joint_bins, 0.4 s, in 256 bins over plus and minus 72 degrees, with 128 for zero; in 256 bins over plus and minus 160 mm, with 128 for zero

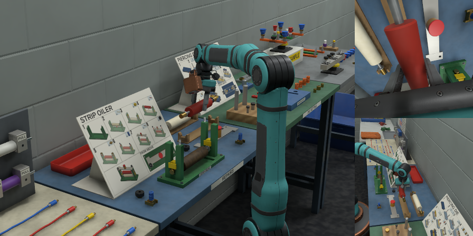R joints 51 -3 103 10 87 -128, 427 -399 959, 5 21 -98, -97 26 0, 43. Base. Camera -169 1783 1724, 28 -90 -34, -95 -30 0

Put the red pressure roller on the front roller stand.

131 136 129 128 120 124 76 128 128 128
